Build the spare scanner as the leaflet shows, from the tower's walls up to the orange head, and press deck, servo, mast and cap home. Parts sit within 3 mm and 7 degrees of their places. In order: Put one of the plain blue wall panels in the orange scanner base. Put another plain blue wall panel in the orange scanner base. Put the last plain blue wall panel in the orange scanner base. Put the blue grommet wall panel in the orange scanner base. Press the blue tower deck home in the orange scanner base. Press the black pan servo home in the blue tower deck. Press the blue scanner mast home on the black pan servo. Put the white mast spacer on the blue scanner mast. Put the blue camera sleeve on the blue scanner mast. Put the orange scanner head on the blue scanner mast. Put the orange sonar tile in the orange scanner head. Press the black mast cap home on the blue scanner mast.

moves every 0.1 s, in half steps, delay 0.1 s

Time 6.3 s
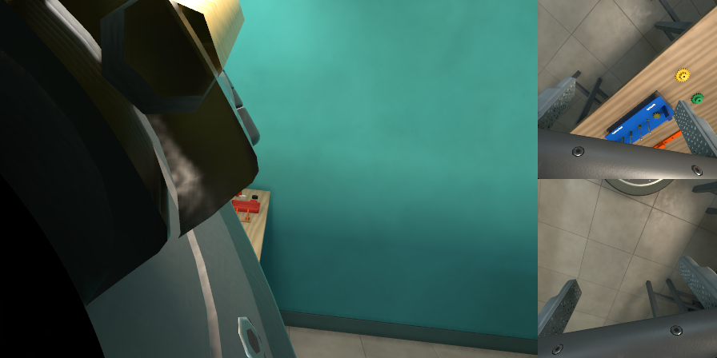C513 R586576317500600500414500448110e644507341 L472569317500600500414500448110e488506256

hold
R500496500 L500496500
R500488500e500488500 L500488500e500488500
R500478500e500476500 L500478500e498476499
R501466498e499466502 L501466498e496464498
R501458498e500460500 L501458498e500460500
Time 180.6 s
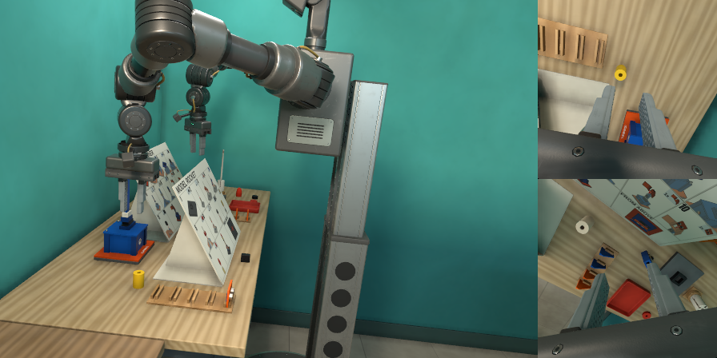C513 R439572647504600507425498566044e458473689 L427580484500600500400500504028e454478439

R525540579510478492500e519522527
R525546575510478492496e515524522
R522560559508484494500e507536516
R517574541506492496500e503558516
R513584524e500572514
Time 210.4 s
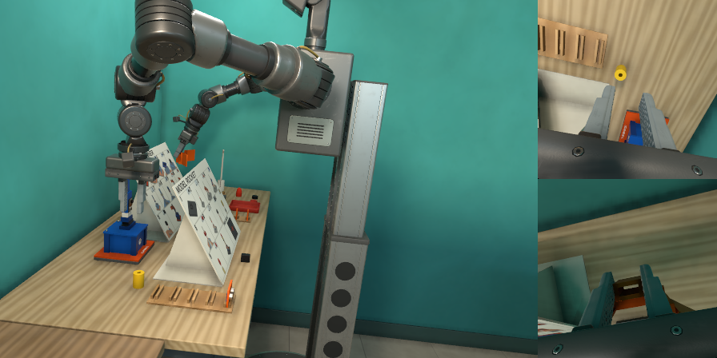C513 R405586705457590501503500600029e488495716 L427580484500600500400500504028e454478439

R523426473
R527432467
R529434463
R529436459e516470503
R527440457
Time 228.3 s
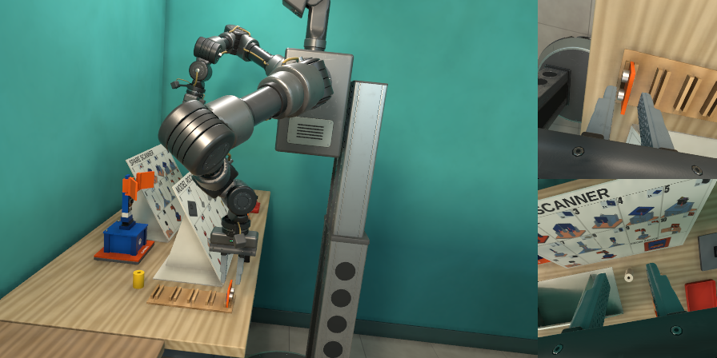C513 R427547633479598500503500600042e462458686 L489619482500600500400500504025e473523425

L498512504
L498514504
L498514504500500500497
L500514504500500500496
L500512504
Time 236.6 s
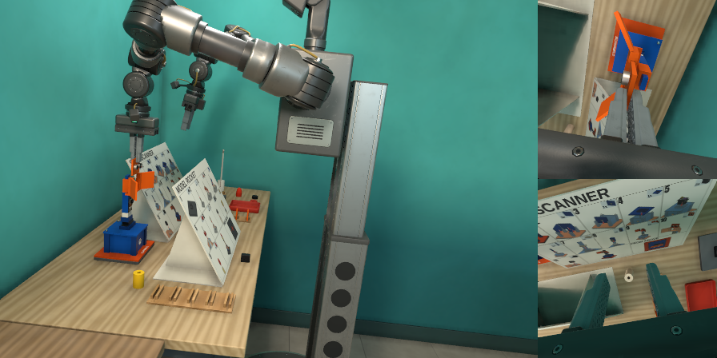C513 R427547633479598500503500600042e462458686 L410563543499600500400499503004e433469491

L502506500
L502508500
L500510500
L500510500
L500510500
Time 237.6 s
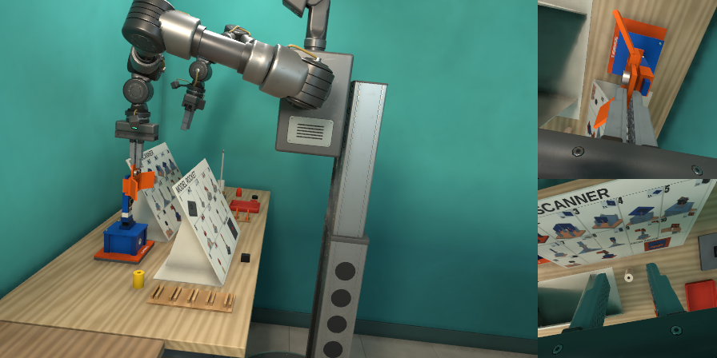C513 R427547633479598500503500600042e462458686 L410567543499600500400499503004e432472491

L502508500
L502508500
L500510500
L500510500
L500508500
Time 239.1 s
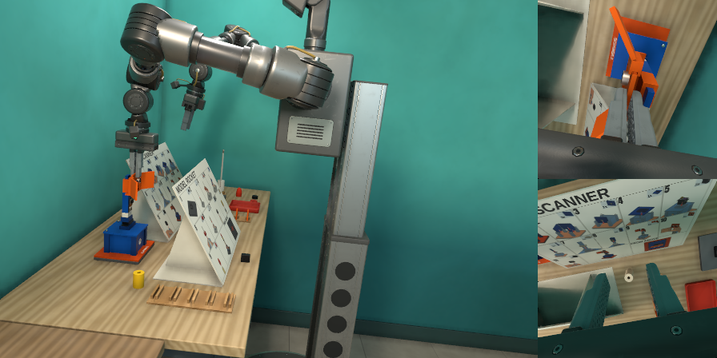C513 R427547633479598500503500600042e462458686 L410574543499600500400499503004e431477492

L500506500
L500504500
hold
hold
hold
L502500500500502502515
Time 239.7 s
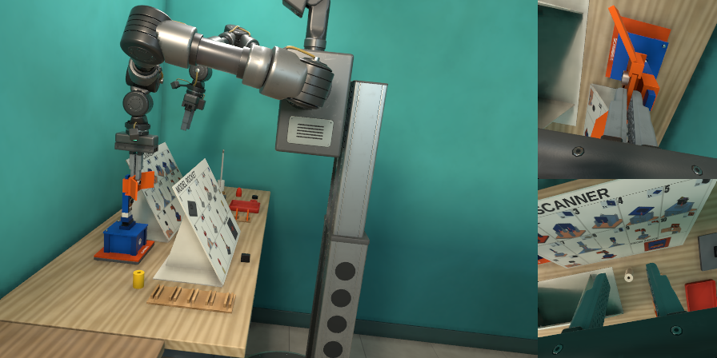C513 R427547633479598500503500600042e462458686 L410575543499600500400499503004e431479492

L502500500500502502509
L502500500500500500500
hold
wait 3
L502488498
L504476498
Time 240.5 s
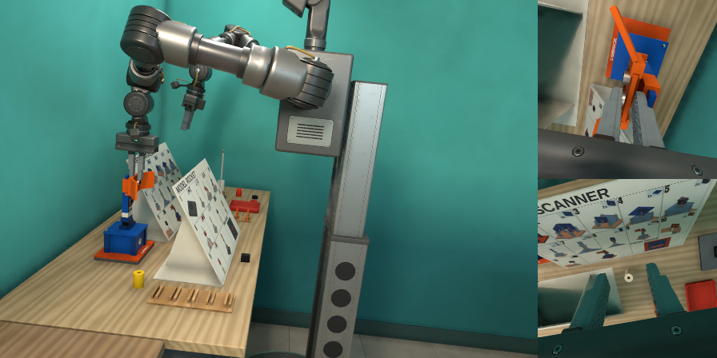C513 R427547633479598500503500600042e462458686 L411575543499600500400499504013e431479492

L502462498e508466494
L502454500
L500458500
L500470500
L500484500
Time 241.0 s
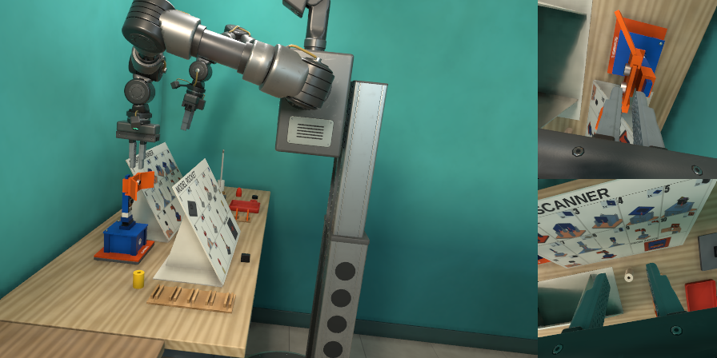C513 R427547633479598500503500600042e462458686 L411566543498600500400498504013e433472491

hold
hold
hold
L518494499500500500503
L538490501500500500510
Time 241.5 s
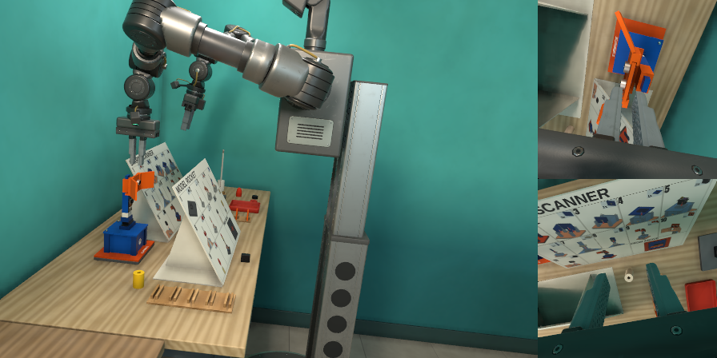C513 R427547633479598500503500600042e462458686 L411564543499600500400499504013e433470491

L562484500
L580482499500500500507
L586480499e508480488
L588478501500500498507e510472498
L590478503
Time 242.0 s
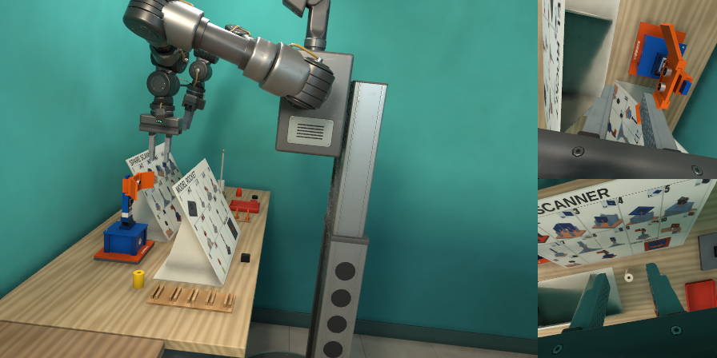C513 R427547633479598500503500600042e462458686 L429560543498600500400498504036e434467487

L590482501500500498503
L588498501
L586516501500498498500
L582534503500496498500
L574546503500496498500
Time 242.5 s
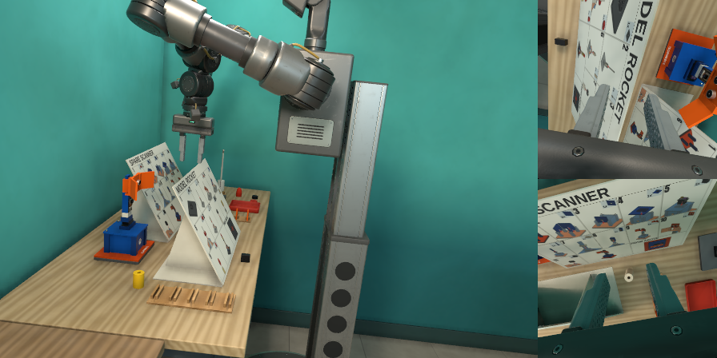C513 R427547633479598500503500600042e462458686 L452559543498600500400498503040e435463490

L572552504500496498500
L572554504500496498500e486542567
L566558506
L558564508500498498500
L550572506
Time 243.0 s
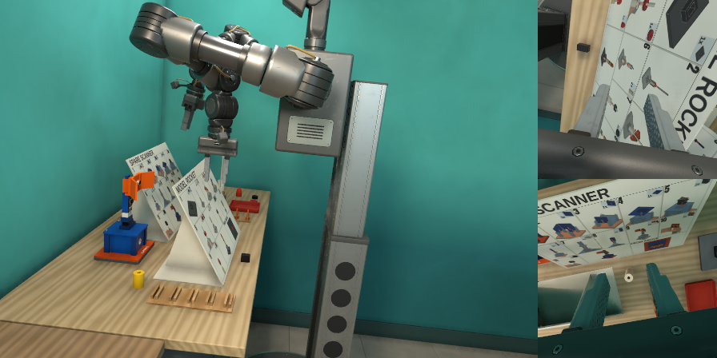C513 R427547633479598500503500600042e462458686 L470574544499600500400499500040e432474506

L544576506
L544578506
L548576506
L548574506
L546576506
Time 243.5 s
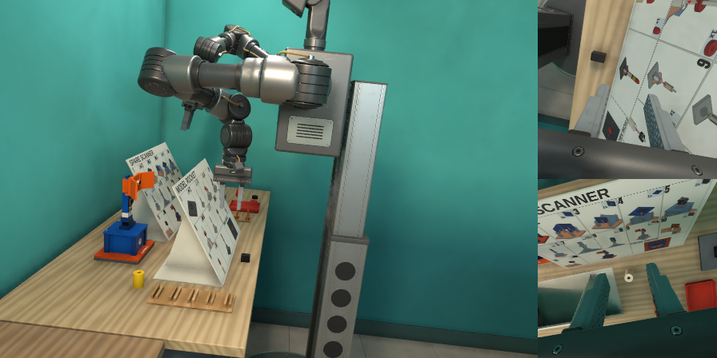C513 R427547633479598500503500600042e462458686 L482594546500600500400500499040e431498522

L542578505
L540580505
L534580505e527584515
L530578503
L526562499
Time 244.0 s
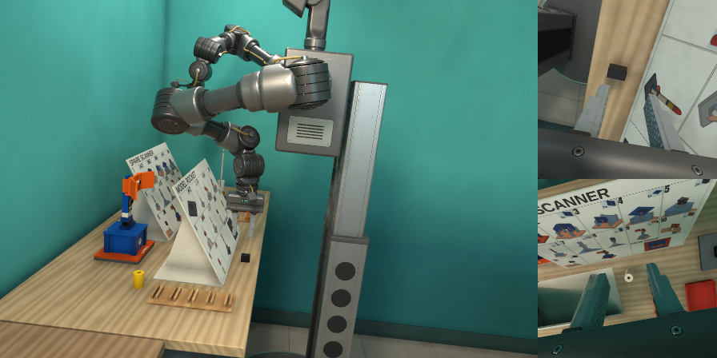C513 R427547633479598500503500600042e462458686 L493615547500600500400500499040e438522530

L520546497
L510524498
hold
hold
hold
L500508502
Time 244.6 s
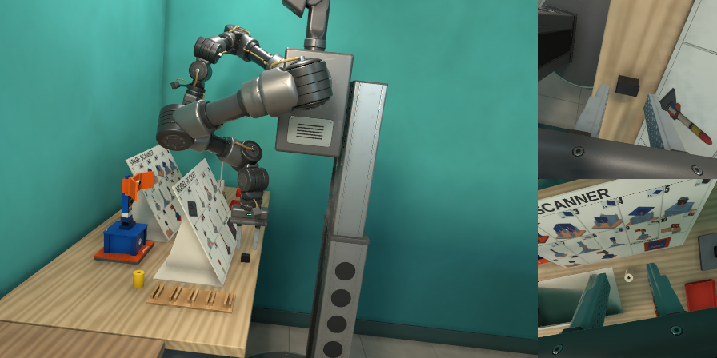C513 R427547633479598500503500600042e462458686 L496623547500600500400500499040e441533529

L500520502
L502532500e509536474
L502538500e513550460
L502534500e513542464
L500526498e509526478
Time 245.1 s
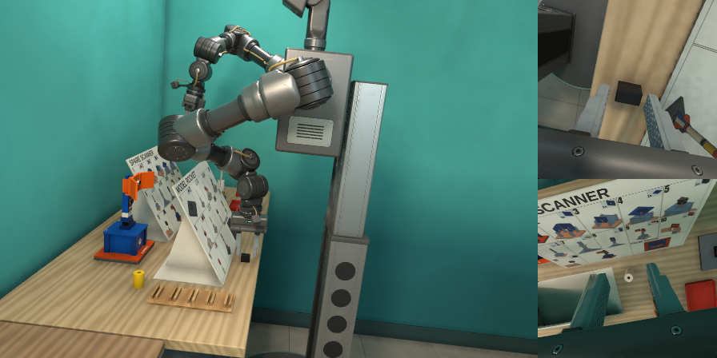C513 R427547633479598500503500600042e462458686 L496630548500600500400500499040e443540524

L500514500
hold
hold
hold
hold
L500498500500500500460
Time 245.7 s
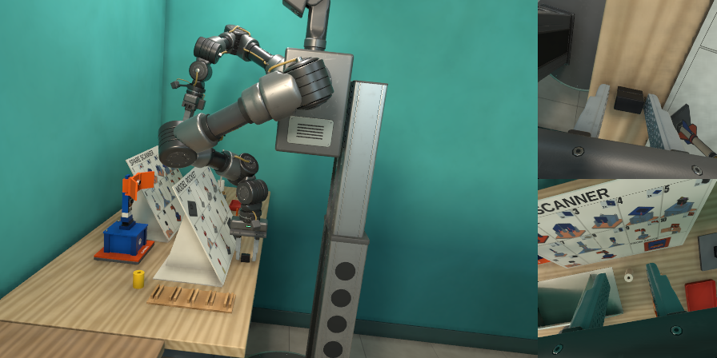C513 R427547633479598500503500600042e462458686 L496633548500600500400500499040e444543521

hold
L500500500
hold
hold
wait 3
L500482500
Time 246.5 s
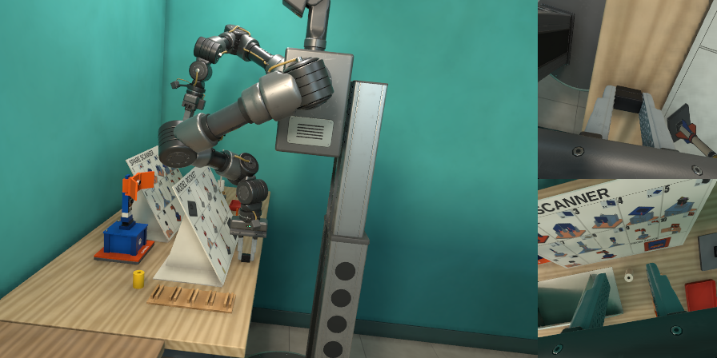C513 R427547633479598500503500600042e462458686 L496632548500600500400500499027e444543521

L500460500
L494436500
L484422499
L474418501500500500500e469404531
L466418501e467386529
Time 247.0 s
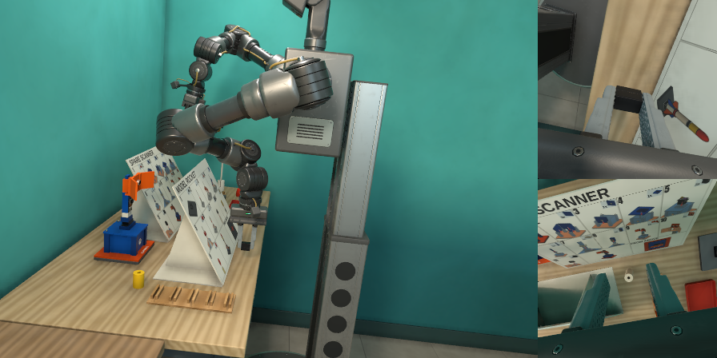C513 R427547633479598500503500600042e462458686 L495620548500600500400500499027e441534526

L462418501e470388511
L460416501
L460416497
L460420491
L458422489
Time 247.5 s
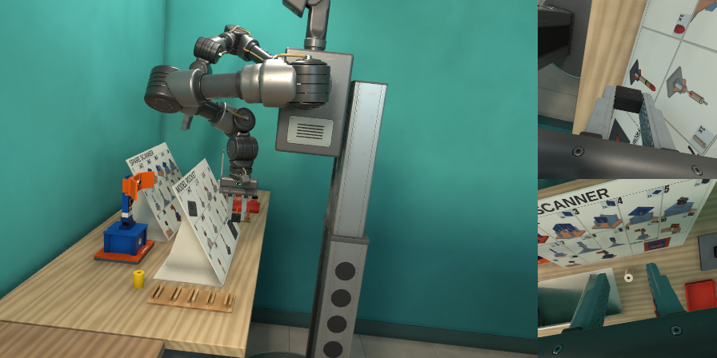C513 R427547633479598500503500600042e462458686 L485598548500600500400500499027e433506527

L454424492
L454424492
L454422492
L454426494500506500500
L454434494500512500500
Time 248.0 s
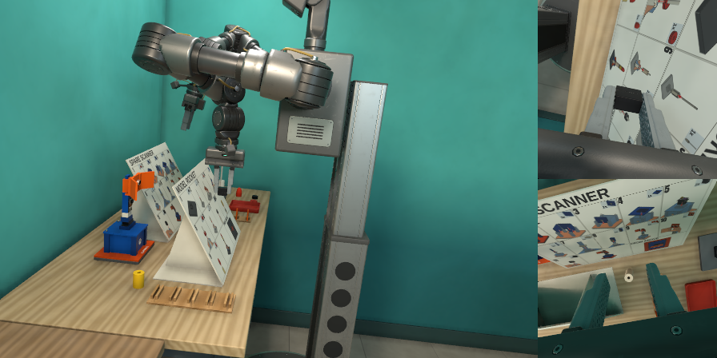C513 R427547633479598500503500600042e462458686 L473578545500600500400500499027e431482512

L450446494500522500500
L446454496500530500500
L444458496500536500500e512462450
L444458496500536500500e514462455
L444458496500536500500
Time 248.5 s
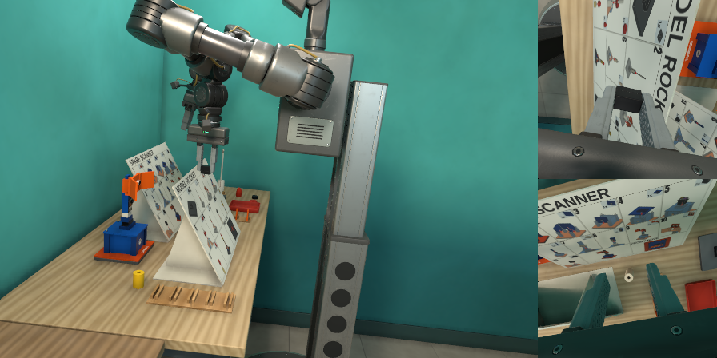C513 R427547633479598500503500600042e462458686 L460564544500600500402500521027e433468496

L444458496500536500500
L448468496500536502500
L452480498500538502500
L456492498500538500500
L458498497500536500500
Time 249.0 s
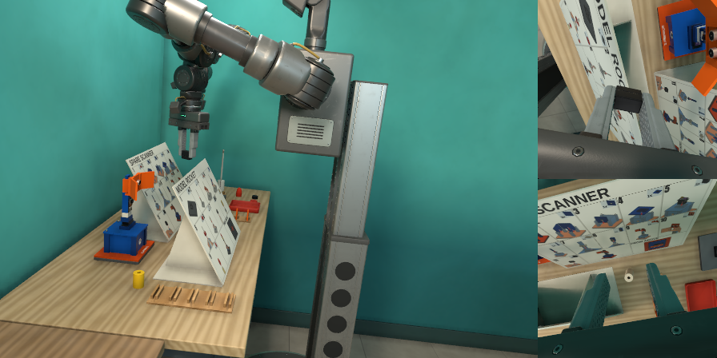C513 R427547633479598500503500600042e462458686 L446555543500600501414500552027e436462487

L460502497500536502500
L462502497500536502500
L462502497500536500500
L460502497500536500500
L458502497500536502500e502496502
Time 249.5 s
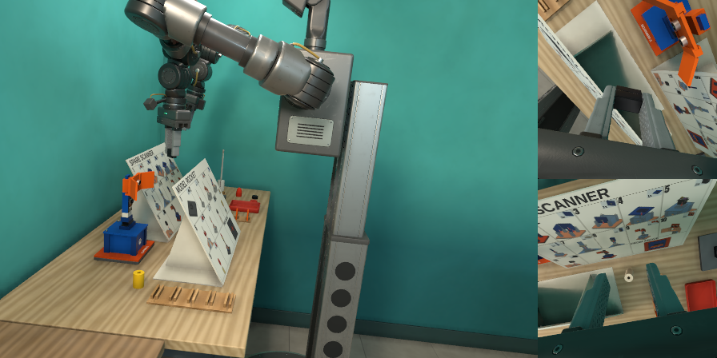C513 R427547633479598500503500600042e462458686 L435555543501600500436500577027e436463485

L460502497500536502500e502494504
L462502497500536500500
L462502499500536500500
L462500497500536500500
L460500497500538502500
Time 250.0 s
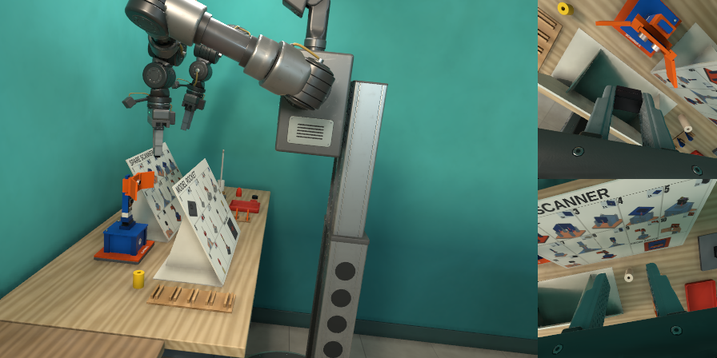C513 R427547633479598500503500600042e462458686 L425555542501600500464500593027e436463486

L460500497500538502500
L462502499500536500500
L458506501500532500500
L454516502500528502500
L452534502500516502500
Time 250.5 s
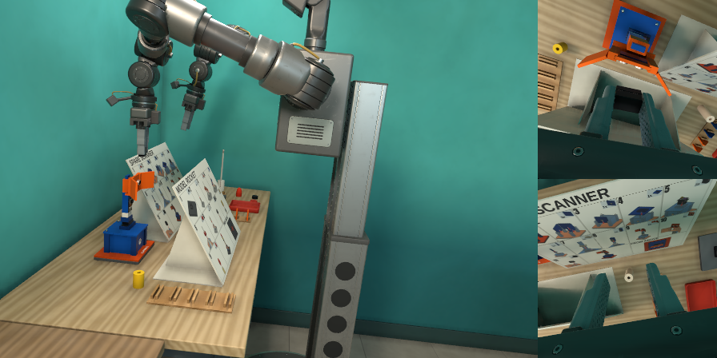C513 R427547633479598500503500600042e462458686 L414556542501600500496500600027e435463489

L454550500
L470552501
L488546500
L498526502
hold
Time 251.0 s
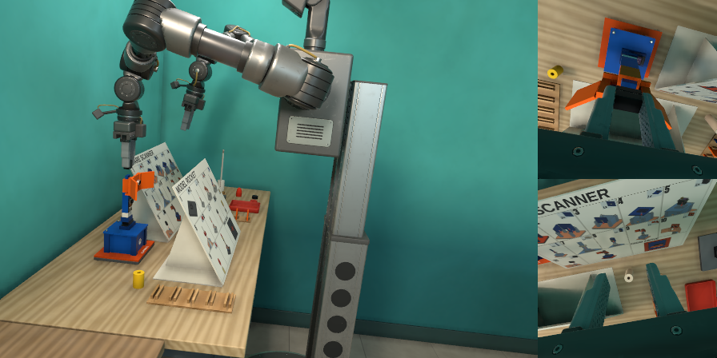C513 R427547633479598500503500600042e462458686 L405567542500600500503500600027e432472493

L502500500
hold
hold
hold
L500502500
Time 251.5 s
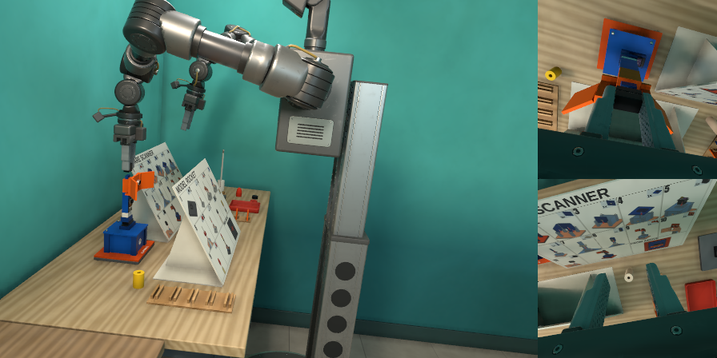C513 R427547633479598500503500600042e462458686 L405568542500600500503500600027e432473494

L500504500
L500508500
L500510500
L500510500
L500506500
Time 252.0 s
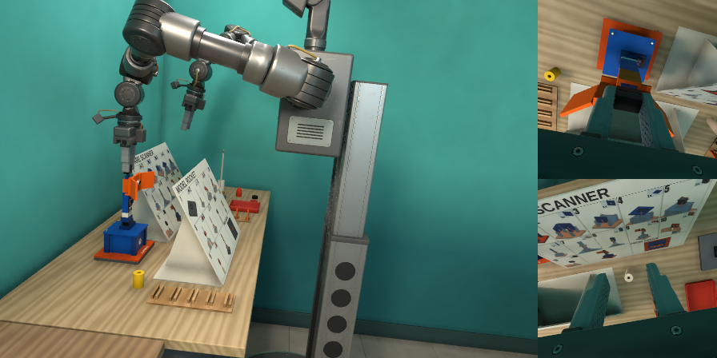C513 R427547633479598500503500600042e462458686 L405570543500600500503500600027e432474494

hold
hold
L502500500
hold
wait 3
L500500498
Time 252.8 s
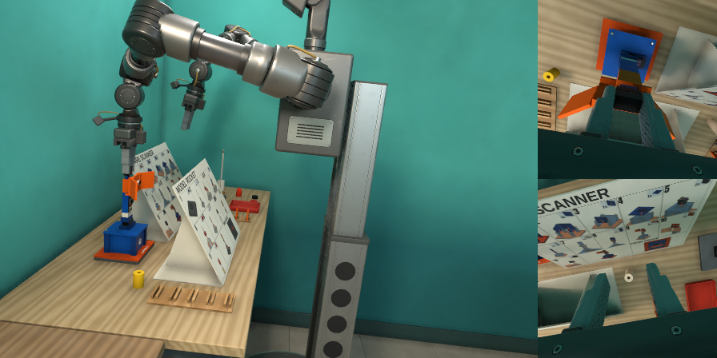C513 R427547633479598500503500600042e462458686 L405571543500600500503500600027e432474494

L500502498
L500504500
L500504500
L500504500
L502506500
L502506500
